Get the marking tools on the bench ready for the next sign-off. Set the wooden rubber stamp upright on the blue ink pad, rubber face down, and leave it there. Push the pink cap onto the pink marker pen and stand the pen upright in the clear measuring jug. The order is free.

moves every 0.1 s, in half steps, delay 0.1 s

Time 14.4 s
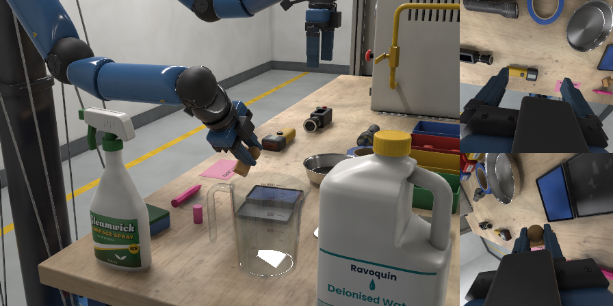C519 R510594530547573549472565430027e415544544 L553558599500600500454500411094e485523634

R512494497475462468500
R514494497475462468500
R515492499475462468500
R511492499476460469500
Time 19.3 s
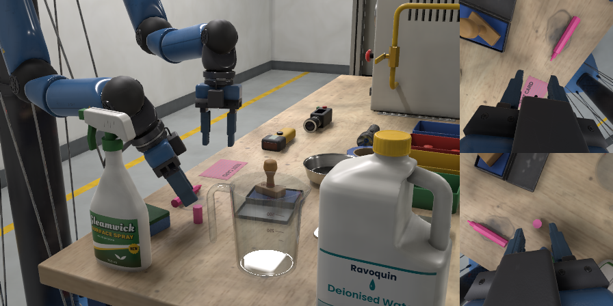C519 R477605502546588511523500403045e392556551 L486596543496599489403499524045e448541619

L431544445496536500500
L448544457496528500500
L469540473497518499500
L487534486
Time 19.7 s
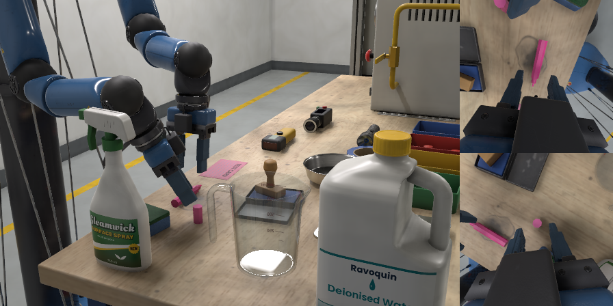C519 R477605502546588511523500403045e392556551 L474605533494599488411500545045e444538613

L497518495
hold
hold
hold
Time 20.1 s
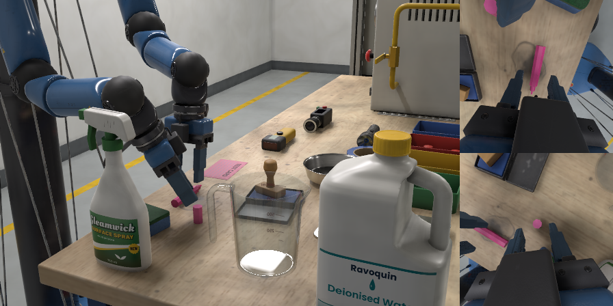C519 R477605502546588511523500403045e392556551 L473608533494599487411500545045e444538612

hold
L500500500500502500500
R504506500 L502506499
R511520499 L501518497
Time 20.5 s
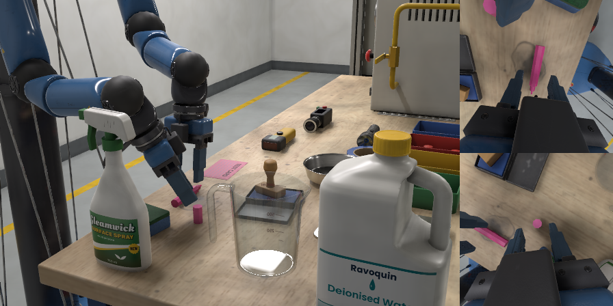C519 R477605502546588511523500403045e392556551 L473608532494599488411500546045e444537612

R515530499 L500528496
R519538502 L500534496
R517536503 L500530496
R512528503 L499522498
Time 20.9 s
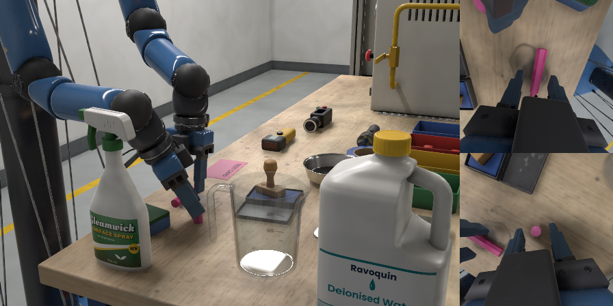C519 R481613502546588511523500403045e395555549 L473615532494599488411500546045e446534609

R508516503500500500460 L499512498500498500460
R504506503500500500460 L498506501500498500460
R501500502500500500460 L498500501500500500460
R498500501500500500461
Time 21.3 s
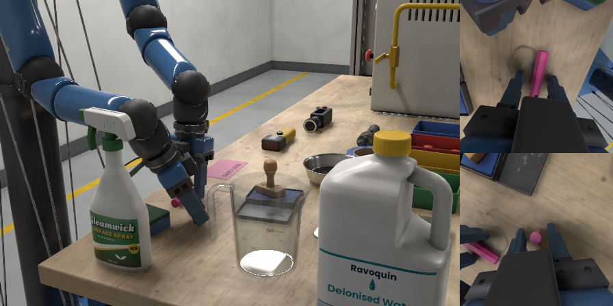C519 R482616503546588511523501403025e396554549 L473617531494599488411500546045e446533608

hold
L500500500500500500464
hold
hold
